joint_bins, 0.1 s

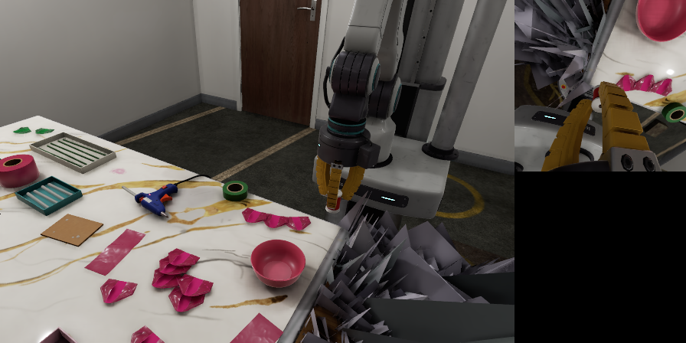R joints -3 12 138 29 -36, 327 17 84, 1 0 -100, 64 -77 1, 21. Torso joints 421. Camera 846 155 466, -72 -44 -53, -52 85 0

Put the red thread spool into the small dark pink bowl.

132 134 111 139 139 22 128
